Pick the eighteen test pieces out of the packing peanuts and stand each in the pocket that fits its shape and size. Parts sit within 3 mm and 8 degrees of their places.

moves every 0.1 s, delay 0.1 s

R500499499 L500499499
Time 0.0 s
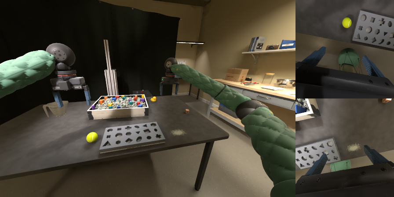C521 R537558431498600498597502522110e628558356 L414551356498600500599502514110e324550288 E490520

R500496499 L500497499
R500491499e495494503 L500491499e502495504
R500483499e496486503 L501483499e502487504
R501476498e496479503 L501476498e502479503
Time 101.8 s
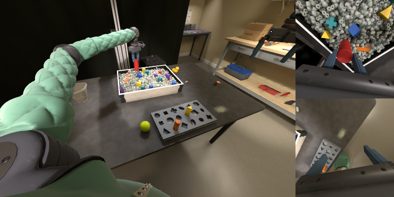C543 R647548374497600499593502463110e679548261 L471594481501600501434501425044e394547380 E524542

hold
hold
hold
hold
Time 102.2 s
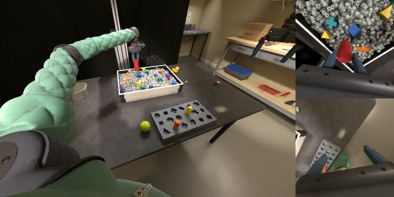C543 R647548374497600499593502463110e679548261 L471594481501600501434501425044e394547380 E524542

hold
hold
hold
hold
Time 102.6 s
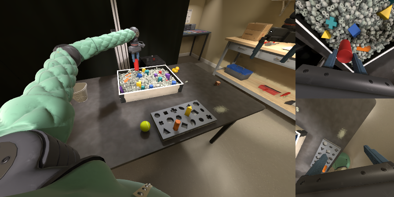C543 R647548374497600499593502463110e679548261 L471594481501600501434501425044e394547380 E524542

hold
hold
hold
hold
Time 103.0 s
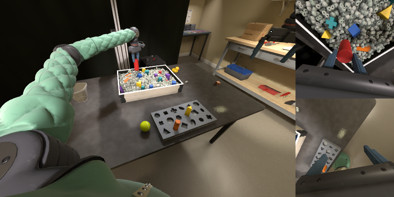C543 R647548374497600499593502463110e679548261 L471594481501600501434501425044e394547380 E524542

hold
hold
hold
hold
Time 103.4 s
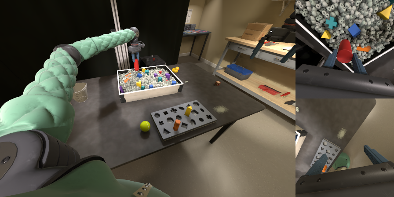C543 R647548374497600499593502463110e679548261 L471594481501600501434501425044e394547380 E524542

hold
hold
hold
hold
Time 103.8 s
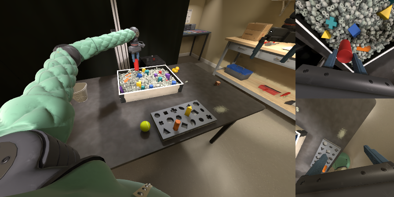C543 R647548374497600499593502463110e679548261 L471594481501600501434501425044e394547380 E524542

hold
hold
hold
hold
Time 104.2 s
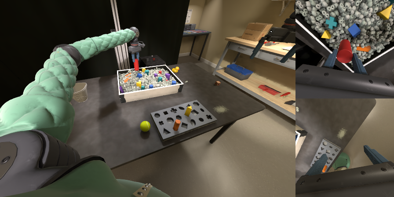C543 R647548374497600499593502463110e679548261 L471594481501600501434501425044e394547380 E524542

hold
hold
hold
hold
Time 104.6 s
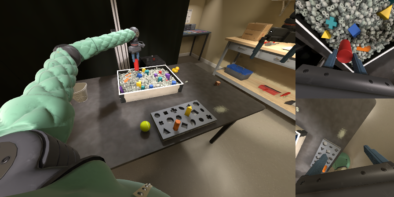C543 R647548374497600499593502463110e679548261 L471594481501600501434501425044e394547380 E524542

hold
hold
hold
hold
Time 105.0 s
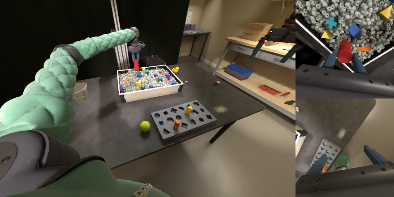C543 R647548374497600499593502463110e679548261 L471594481501600501434501425044e394547380 E524542

hold
hold
hold
hold
